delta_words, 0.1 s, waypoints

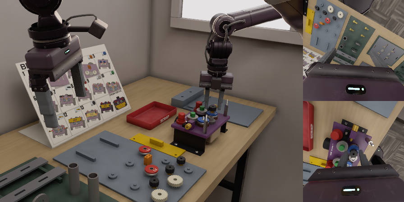R 235 429 1027, 0 100 0, 99 0 -16, 34. L -154 237 550, 11 99 9, -22 11 -97, 110. Base. Camera 541, 1 38 93, 100 -3 0

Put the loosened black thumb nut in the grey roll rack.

R up 1 ccw 16 close 14 L right 0 B500500500
